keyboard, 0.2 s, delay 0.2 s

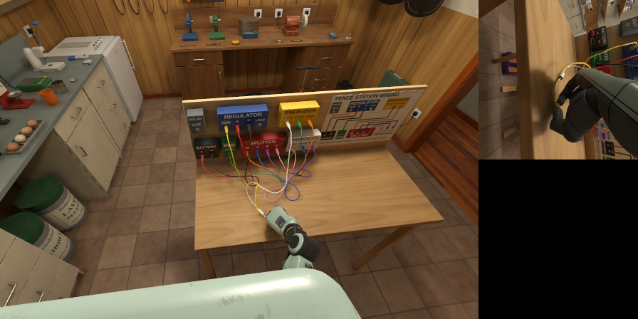R 183 837 407, 39 80 45, -72 -4 69, 0, tips 22 42 128, 25 69 130, 8 53 76, -14 51 68. Base. Head 83 48. Camera 847, 0 74 67, 100 0 0

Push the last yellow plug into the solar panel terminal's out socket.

> d2 f1 w5 q7
